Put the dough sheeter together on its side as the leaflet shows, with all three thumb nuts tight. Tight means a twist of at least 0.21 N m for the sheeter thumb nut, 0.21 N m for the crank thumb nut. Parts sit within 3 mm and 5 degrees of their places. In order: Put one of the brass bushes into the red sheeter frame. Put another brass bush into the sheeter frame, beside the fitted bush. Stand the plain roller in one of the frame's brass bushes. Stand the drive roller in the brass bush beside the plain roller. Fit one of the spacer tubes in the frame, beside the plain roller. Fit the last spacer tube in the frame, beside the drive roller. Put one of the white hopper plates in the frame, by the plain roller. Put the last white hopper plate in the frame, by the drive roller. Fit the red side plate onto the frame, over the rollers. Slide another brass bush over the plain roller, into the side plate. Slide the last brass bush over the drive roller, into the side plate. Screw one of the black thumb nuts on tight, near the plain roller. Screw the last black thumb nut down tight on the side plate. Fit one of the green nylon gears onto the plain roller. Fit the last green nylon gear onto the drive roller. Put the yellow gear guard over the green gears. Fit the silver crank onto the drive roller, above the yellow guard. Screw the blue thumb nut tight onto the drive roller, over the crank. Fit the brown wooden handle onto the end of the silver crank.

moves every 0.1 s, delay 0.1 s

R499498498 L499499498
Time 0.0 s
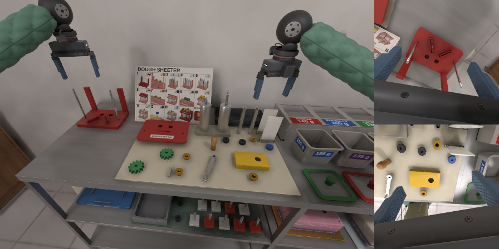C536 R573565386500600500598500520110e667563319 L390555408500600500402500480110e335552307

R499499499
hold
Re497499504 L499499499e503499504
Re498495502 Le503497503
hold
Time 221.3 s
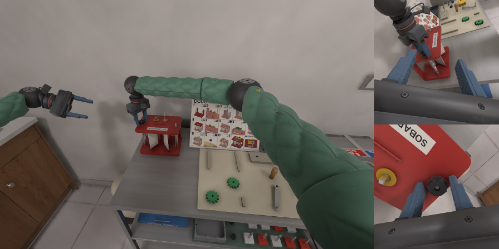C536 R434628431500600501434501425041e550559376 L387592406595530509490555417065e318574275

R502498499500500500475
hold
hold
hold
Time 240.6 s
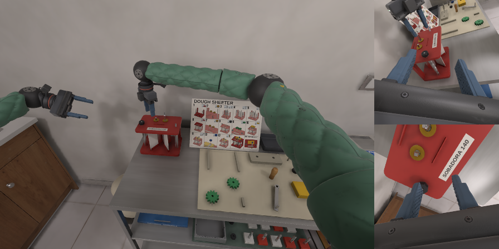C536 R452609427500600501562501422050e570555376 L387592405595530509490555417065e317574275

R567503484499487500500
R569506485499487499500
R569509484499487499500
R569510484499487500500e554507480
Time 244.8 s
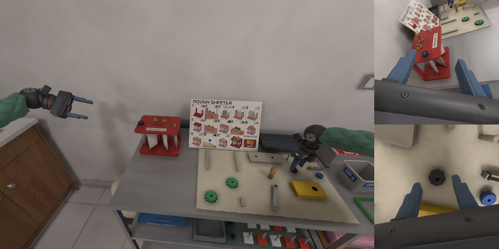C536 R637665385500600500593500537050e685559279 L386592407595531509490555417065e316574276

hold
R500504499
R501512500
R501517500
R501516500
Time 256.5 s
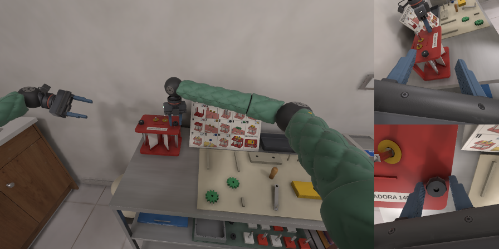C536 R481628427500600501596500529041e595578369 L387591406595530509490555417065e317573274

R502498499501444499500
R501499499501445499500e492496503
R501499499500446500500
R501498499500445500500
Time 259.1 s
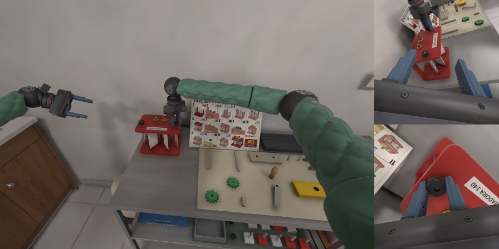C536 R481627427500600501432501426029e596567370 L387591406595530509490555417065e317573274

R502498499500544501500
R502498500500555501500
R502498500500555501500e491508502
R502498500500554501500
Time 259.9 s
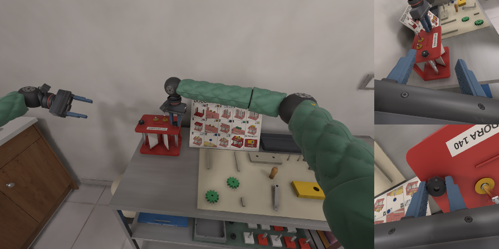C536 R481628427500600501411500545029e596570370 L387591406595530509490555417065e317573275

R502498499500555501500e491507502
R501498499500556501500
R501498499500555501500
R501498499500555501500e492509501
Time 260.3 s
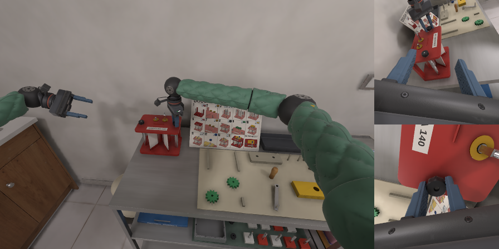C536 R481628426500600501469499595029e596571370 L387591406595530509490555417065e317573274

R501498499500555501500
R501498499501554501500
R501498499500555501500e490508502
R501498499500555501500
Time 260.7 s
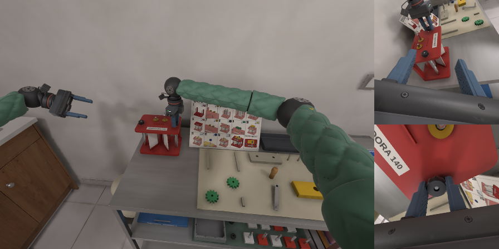C536 R481628426500600501546499589029e596575370 L387591406595530509490555417065e317573274

R501498499500555500500
R501498499500555501500e491510501
R501498499500556501500
R501498500500555501500
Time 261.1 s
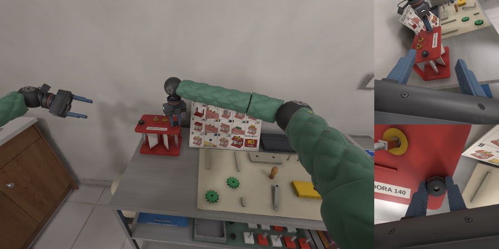C536 R481628426500600501596500530029e595577369 L387591406595530509490555417065e317573274

R501498499500554501500e491509501
R501498499500555501500
R501498499500555501500
R501498499500555501500e492510500
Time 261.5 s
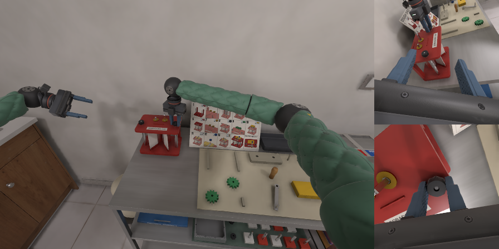C536 R481628426500600500588500453029e595580369 L387591406595530509490555417065e317573274

R501498499500555501500
R502498499501556501500
R502498499501548501515
R502498499500510501512e492502502
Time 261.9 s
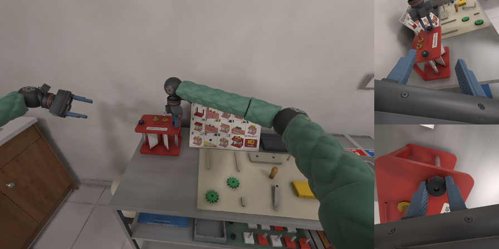C536 R481628427500600500527500404029e594584368 L387591405595530509490555417065e317573274

R501498499500470500500
R501498499501449500500
R501499499501445500500e495493503
R502498500500446500500
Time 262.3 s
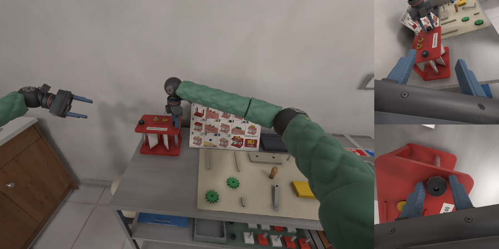C536 R481628427500600501547501412041e594583368 L387591406595530509490555417065e317573274

R501498500500446499500
R501499499500445499500e491494504
R501498499500445500500
R502498499500445500500
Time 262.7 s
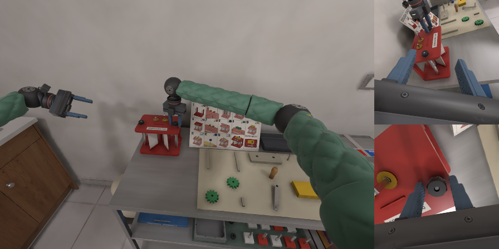C536 R481628427500600501596500472041e595579369 L387591406595530509490555417065e317573274

R501499498500445500500e493495503
R501499498500445499500
R501498499500446499500
R501498499500444500500e492496503
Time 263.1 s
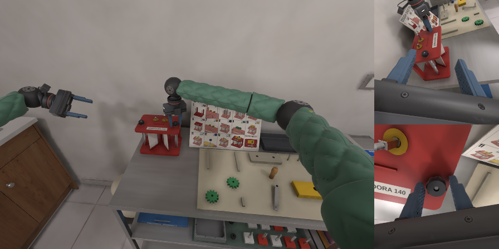C536 R481628426500600501588500548041e595576369 L387591406595530509490555417065e317573274

R501498499500445500500
R502499499501445500500
R501499498501444500500e493495503
R501498499500445499500
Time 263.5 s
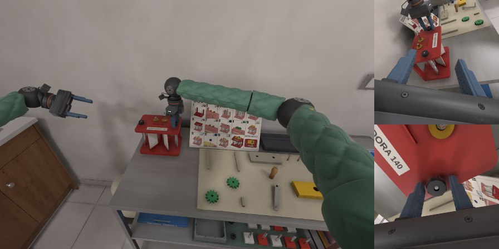C536 R481628426500600501527499596041e596574370 L387591406595530509490555417065e317573274

R501497499500445499500
R501499499500445500500
R502499499500446500500e494497502
R502499499500446500500
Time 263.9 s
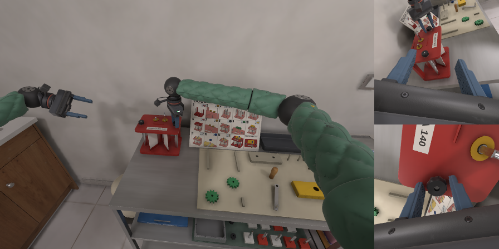C536 R481628426500600501450499587041e596571370 L387591406595530509490555417065e317573274

R502498499501444500500
R501498499501445500500e491499503
R501498499500445499500
R501498499500445499500
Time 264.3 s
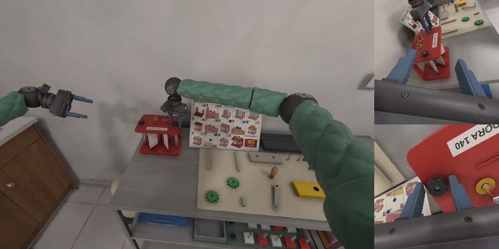C536 R481628426499600501403499526041e596569370 L387591406595530509490555417065e317573274

R501499499500446500500e491498503
R501498499500444500500
R501498499501448500500
R501498499501466500500
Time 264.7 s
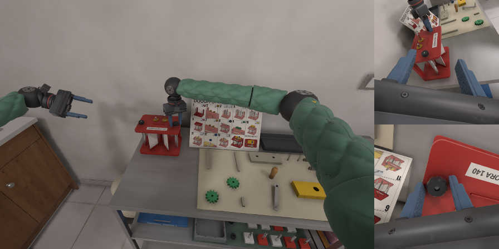C536 R481628427500600501414500450041e596567370 L387591406595530509490555417065e317573274

hold
hold
R501499499500500500475
hold
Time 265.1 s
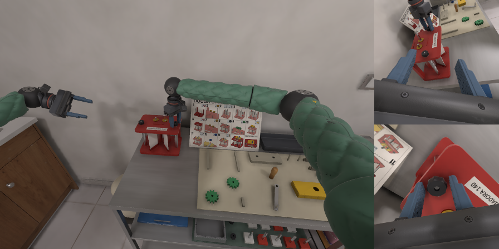C536 R481628427500600501432501426041e596567370 L387591406595530509490555417065e317573274

hold
R501498499
hold
hold
R501498499500522501500e493501502
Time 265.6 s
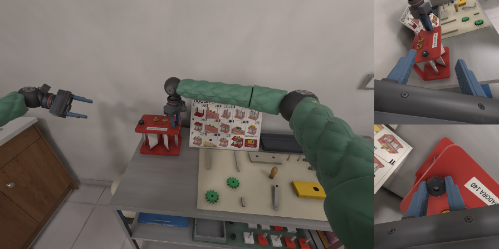C536 R481628427500600501433501426028e596567370 L387591406595530509490555417065e317573274

R501498499500544501500
R501498499500555501500
R501498499500555501500
R501497499500555501500e491507502
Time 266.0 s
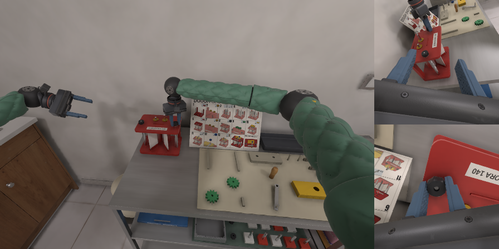C536 R481627427500600501405500468028e596567370 L387591406595530509490555417065e317573274

R501497499500555501500
R501497499500554501500
R502497499500556502500e494506501
R502497499500556502500
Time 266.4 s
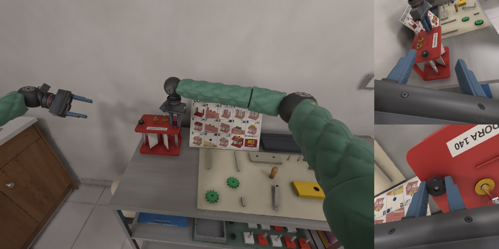C536 R481627426501600501410500544028e596569370 L387591405595530509490555417065e317573274

R502497499500556501500
R501498499500554501500
R501498499501556501500e492509501
R501498499501555501500
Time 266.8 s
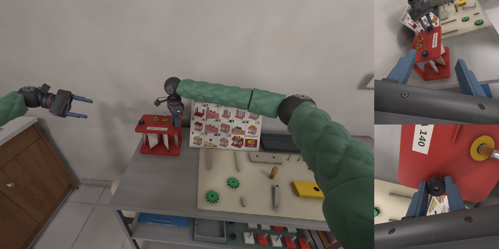C536 R481628426501600501469500595028e596572370 L387591405595530509490555417065e317573274

R502498499501556502500e493508501
R502498499501555501500
R502498499501555501500
R502498499501556501500e492509501
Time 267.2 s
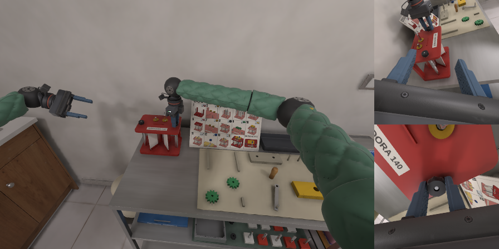C536 R481628426500600500545499589028e596574370 L387591405595530509490555417065e317573274

R502498499501555501500
R502498499501555501500
R502498499500555501500e491510501
R501498499500556501500
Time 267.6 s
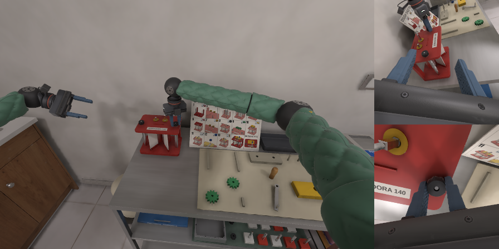C536 R481628426500600501595500530028e595577369 L387591405595530509490555417065e317573274

R501498499500555501500e491508501
R501497499500555501500
R501497499500556501500
R501497499501556501500e491510501
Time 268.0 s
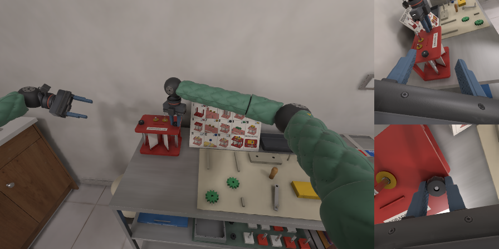C536 R481628426500600500589500454028e595580369 L387591405595530509490555417065e317573274

R501497499501555501500
R501497499501556501500
R501497499501548501515e491510500
R501497499501510501513
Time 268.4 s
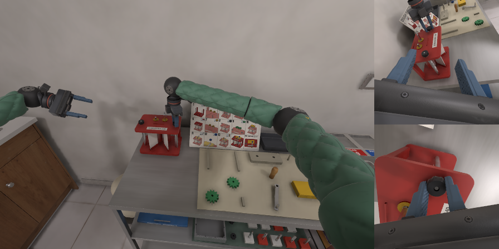C536 R481628426501600500527500404028e594584368 L387591405595530509490555417065e317573274

R501497499501470501500
R501498499501450501500e495493503
R502499500500444500500
R502499500500446500500
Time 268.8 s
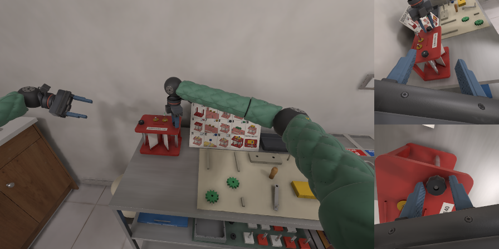C536 R481628427500600501547501412041e594583369 L387591405595530509490555417065e317573274

R501500499500444500500e494494503
R501499499501445500500
R502497499501446499500
R502499498500446499500e493495503
